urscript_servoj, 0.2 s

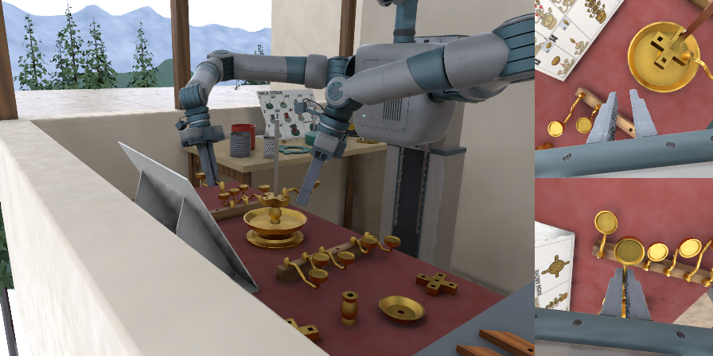R joints 97 48 -110 100 -72 62 -54, 599 -223 116, -5 34 -94, -99 -14 0, 6. L joints 103 43 -111 124 -101 59 37, 554 134 155, 22 -24 -94, -73 -69 0, 22. Torso joints 652. Base. Camera 1184 852 463, -57 -78 -26, -81 59 1
servoj([1.6853, 0.8447, -1.9200, 1.7474, -1.2549, 1.0746, -0.9399]) # right
rq_move(243) # right
servoj([1.7982, 0.7480, -1.9429, 2.1613, -1.7580, 1.0216, 0.6479]) # left
rq_move(211) # left
set_torso([0.652])
set_base([0.000, 0.000, 0.0000])

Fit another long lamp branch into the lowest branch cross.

servoj([1.6773, 0.7548, -1.8831, 1.6857, -1.2049, 1.1558, -1.0981]) # right
rq_move(254) # right
servoj([1.7725, 0.8098, -1.9496, 2.0400, -1.6219, 0.9732, 0.2155]) # left
set_base([0.000, 0.000, -0.0001])
